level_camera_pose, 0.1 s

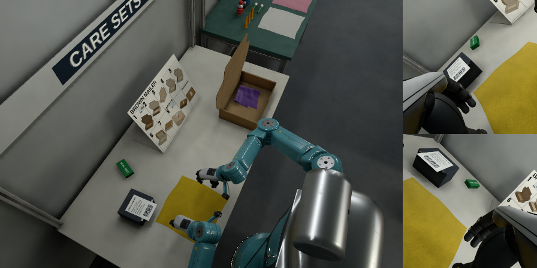R 29 1118 435, 0 100 0, -90 0 44, 40, tips 15 19 124, 21 74 126, 4 74 125. L -63 1120 246, 0 100 0, 90 0 -44, 40, tips 15 -19 124, 21 -74 125, 4 -74 125. Base. Camera 1228, 0 85 52, 100 0 0
R507780359500600500410500544040t500500500i500500500m500500500 L484780311500600500590500456040t500500500i500500500m500500500 B500500500

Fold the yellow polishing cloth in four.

R504791360500600500411500546040m500499500 L481791316500600500589500454040
